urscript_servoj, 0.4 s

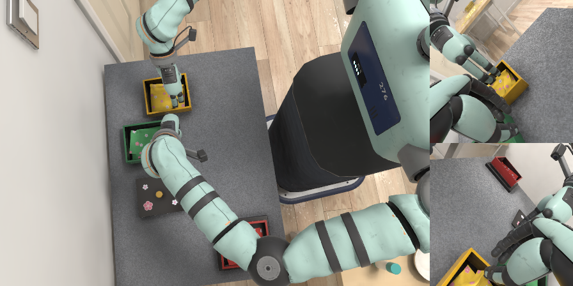R joints 47 53 -40 99 112 -80 -23, 479 -161 86, 0 0 -100, 8 100 0, 14, tips 13 26 105, 18 52 106, 3 53 106. L joints 79 27 -72 74 115 -62 -25, 505 -61 84, -1 0 -100, 8 100 0, 14, tips 13 -26 105, 18 -52 105, 3 -52 105. Torso joints 211. Base. Camera 440 169 918, -3 -21 -98, -97 23 -2
servoj([0.8257, 0.9221, -0.6909, 1.7292, 1.9575, -1.3950, -0.3977]) # right
rq_move(212) # right
set_thumb([0.013, 0.026, 0.105]) # right
set_index([0.018, 0.052, 0.106]) # right
set_middle([0.003, 0.053, 0.106]) # right
servoj([1.3754, 0.4675, -1.2521, 1.2925, 2.0084, -1.0815, -0.4327]) # left
rq_move(212) # left
set_thumb([0.013, -0.026, 0.105]) # left
set_index([0.018, -0.052, 0.105]) # left
set_middle([0.003, -0.052, 0.105]) # left
set_torso([0.211])
set_base([0.000, 0.000, 0.0000])

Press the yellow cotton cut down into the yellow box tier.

servoj([0.7716, 0.9634, -0.6206, 1.6341, 2.0455, -1.4490, -0.5411]) # right
rq_move(213) # right
servoj([1.4070, 0.2800, -1.2330, 1.0499, 2.0120, -1.0842, -0.4955]) # left
rq_move(213) # left
set_middle([0.003, -0.053, 0.105]) # left
set_base([0.000, 0.000, -0.0002])
